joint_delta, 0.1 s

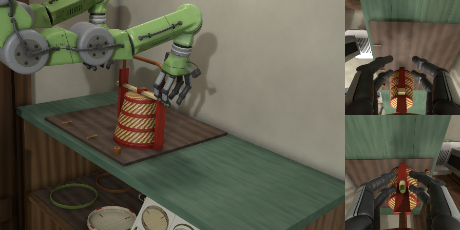R joints 8 22 58 27 140 137 -56, 616 -220 993, 0 20 -98, -100 0 -1, 28, tips 18 -22 147, 18 22 147, -18 22 146, -18 -22 146. L joints -2 22 60 28 60 -142 -122, 617 163 1014, 0 -7 -100, 100 0 0, 40, tips 19 28 147, 18 -28 147, -18 -28 147, -18 28 147. Torso joints 753. Base. Camera -326 -1183 1405, 67 67 -33, 72 -68 8

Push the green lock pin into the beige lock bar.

R511507502491497505486502t500498500i500502500m500501500r500499500 L500500500500500500500501t500500500i500500500m500500500r500500500 B500500500
